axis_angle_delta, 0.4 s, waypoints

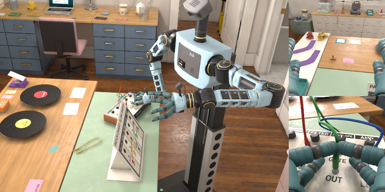R 191 -470 91, 64 -73 -24, -75 -66 1, 0, tips 19 -5 109, 19 6 109, -19 27 131, -19 -27 131. L 544 330 631, 88 -45 -15, -45 -89 0, 112, tips 19 66 131, 19 -66 131, -19 -66 131, -19 66 131. Base. Camera 1134 1234 1374, -43 -72 -54, -86 50 2

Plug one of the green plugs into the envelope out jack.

right position: 0.0 0.0 -0.3; rotation: 0.94 0.33 -0.03 0.3; thumb: 0.0 1.0 -0.9; index: 0.0 -1.6 -1.4; middle: 0.0 -0.1 0.0; ring: 0.0 0.0 0.0
left position: 0.0 0.0 0.0
base: 0.0 0.0 0.0
